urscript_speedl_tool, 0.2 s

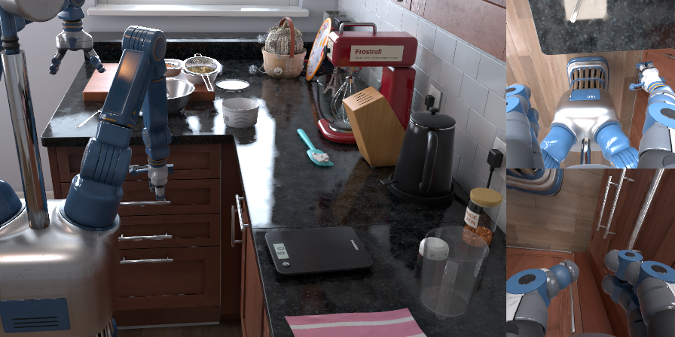R -287 899 1661, -5 98 20, -25 -20 95, 24, tips 0 -24 115, 15 24 116, -15 23 116. L -536 512 1746, 0 100 0, 99 0 11, 115, tips 0 72 116, 15 -71 117, -15 -71 117. Camera 1664, 1 44 90, 100 -3 0

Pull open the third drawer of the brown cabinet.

speedl(in_tool([0.033, -0.019, 0.145, -0.24, -0.10, 0.35]), a=5) # right
rq_move(207) # right
set_thumb([0.000, -0.018, 0.010]) # right
set_index([0.000, 0.012, 0.008]) # right
set_middle([0.000, 0.012, 0.008]) # right
speedl(in_tool([0.000, 0.000, 0.000, 0.00, 0.00, 0.00]), a=5) # left
rq_move(0) # left
set_thumb([0.000, 0.000, 0.000]) # left
set_index([0.000, 0.000, 0.000]) # left
set_middle([0.000, 0.000, 0.000]) # left
